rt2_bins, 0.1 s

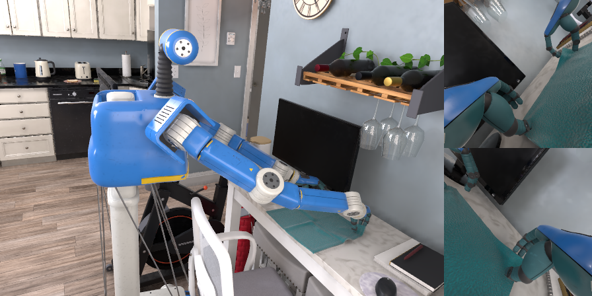R 776 -362 946, 25 11 -96, 88 39 27, 35, tips 15 22 124, 21 72 125, 4 72 125. L 739 -123 947, 47 -16 -87, -82 29 -50, 37, tips 15 -20 124, 21 -72 125, 4 -72 125. Base. Camera -120 -1244 1654, 30 89 -35, 95 -30 6

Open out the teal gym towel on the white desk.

0 132 129 135 128 128 128 162 128 128 128 128 128 128 128 128 128 131 129 136 128 128 128 158 128 127 128 128 128 128 128 128 128 128 128 128
